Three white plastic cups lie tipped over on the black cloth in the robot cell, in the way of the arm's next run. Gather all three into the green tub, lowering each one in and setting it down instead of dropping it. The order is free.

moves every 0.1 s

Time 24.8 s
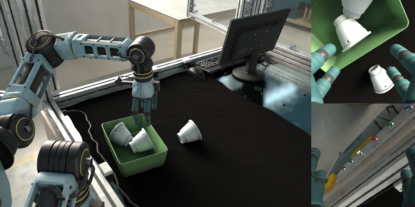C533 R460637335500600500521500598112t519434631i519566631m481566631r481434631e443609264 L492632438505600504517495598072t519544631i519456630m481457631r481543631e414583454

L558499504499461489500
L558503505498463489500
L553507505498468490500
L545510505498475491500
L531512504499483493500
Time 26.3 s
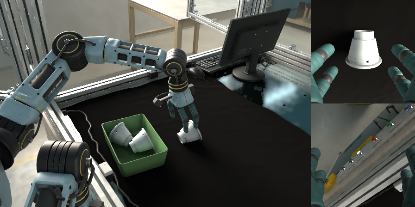C533 R460637335500600500521500598112t519434631i519566631m481566631r481434631e443609264 L522642442517598507461500592076t519546631i519454630m481454631r481547631e435580443

L513537506
L510537505
L506533503
L504527503
L503520502
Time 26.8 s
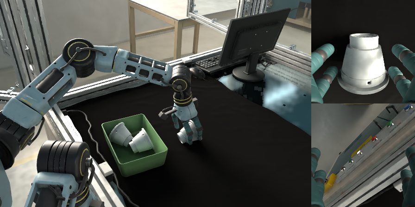C533 R460637335500600500521500598112t519434631i519566631m481566631r481434631e443609264 L526657444517598507461500592077t519547631i519453630m481453631r481547631e441585442

L503514502
hold
L500503500
L499500499
hold
hold
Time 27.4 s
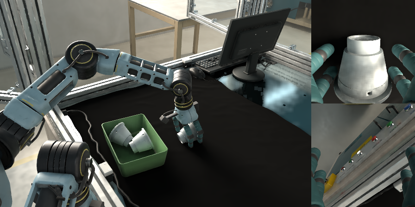C533 R460637335500600500521500598112t519434631i519566631m481566631r481434631e443609264 L527660445517598507461500592077t519547631i519453630m481453631r481547631e442586442

Lt500484500i500510500m500508500r500492500
hold
Lt500485500i500510500
Lt500490500i500508500m500504500r500496500
Lt500493500i500507500m500506500r500494500
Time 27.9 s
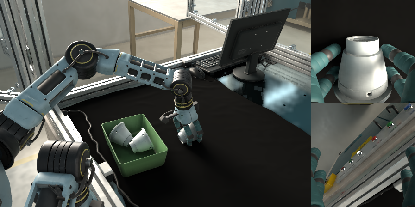C533 R460637335500600500521500598112t519434631i519566631m481566631r481434631e443609264 L527660445518598507461500592050t519530631i519464631m481459631r481541631e442586442

Lt500490499i500507500m500508500r500492500
Lt500490499i500506500m500509500r500492500
Lt500490499i500506501m500509500r500492500
hold
Lr500494500
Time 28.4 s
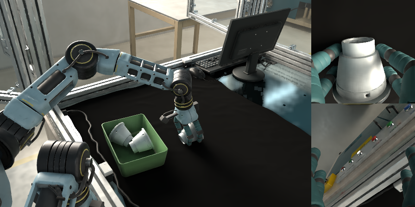C533 R460637335500600500521500598112t519434631i519566631m481566631r481434631e443609264 L527660445518598507461500592043t519524632i519465632m481458631r481537631e442586442

hold
hold
L497490498
L495480497500501500500e494497503
L491467496501506501500
L487459495501513502500
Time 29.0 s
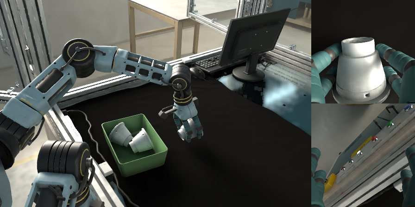C533 R460637335500600500521500598112t519434631i519566631m481566631r481434631e443609264 L526654444518598507464500593042t519524632i519465632m481458631r481537631e440585443

L482456493501524504500
L479457490501532505500
L477463487501538506500
L476468486501540506500
L474474485501541505500
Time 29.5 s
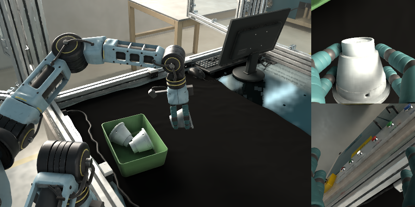C533 R460637335500600500521500598112t519434631i519566631m481566631r481434631e443609264 L517638440513599501509497600042t519524632i519465632m481458631r481537631e434582446

L472478485500541505500
L470483484499542504500
L470486483499542504500
L471490482498542503500e488513513
L472493481498541502500
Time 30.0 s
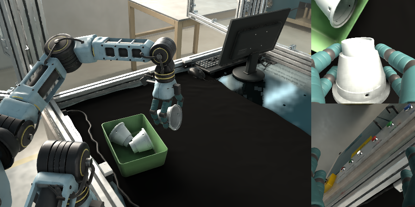C533 R460637335500600500521500598112t519434631i519566631m481566631r481434631e443609264 L506632433508600494562500579042t519524632i519465632m481458631r481537631e427585451

L471496481497541502500
L470498481497541501500
L469499480497542501500
L468500479496542500500
L466501480496542500500
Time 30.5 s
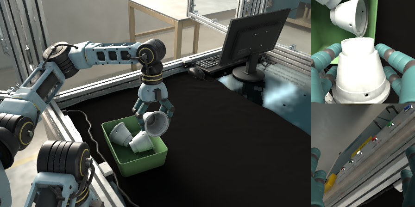C533 R460637335500600500521500598112t519434631i519566631m481566631r481434631e443609264 L495632427503599488593502538042t519523632i519465632m481458631r481537631e423593456

L465503480495541499500
L465505479495538499500
L466507478495534498500e509563505
Re500501500 L472509481496526499500e508554501
L479509487497517500500e505540499
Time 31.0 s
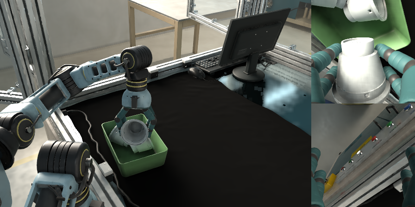C533 R460637335500600500521500598112t519434631i519566631m481566631r481434631e443609264 L481634418498598481599499486042t519523632i519465632m481458631r481537631e423614460

L486508493e501519499
L492504497e499507500
Le499500500
hold
hold
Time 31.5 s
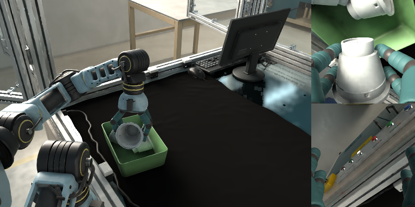C533 R460637335500600500521500598112t519434631i519566631m481566631r481434631e443609264 L479636417496598481598500481042t519523632i519465632m481458631r481537631e423619459

hold
L500506498501502501500
L501512498502504503500
L502521498503507505500
L502527498504508507500
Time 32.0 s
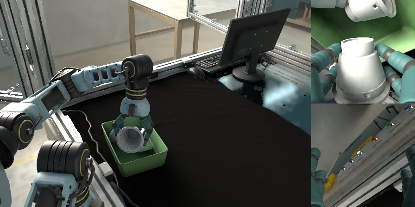C533 R460637335500600500521500598112t519434631i519566631m481566631r481434631e443609264 L480640417491598483597505476042t519523632i519465632m481458631r481537631e423616459

L500533499503507505500
L499536500502504503500
L499534499
L499531498
L499526498
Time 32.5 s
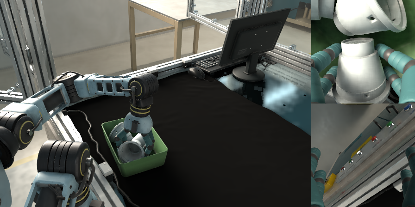C533 R460637335500600500521500598112t519434631i519566631m481566631r481434631e443609264 L480653417486598486595509472042t519523632i519465632m481458631r481537631e423620459

L499521498
L500516499e499504500
L500512500e498499501
hold
hold
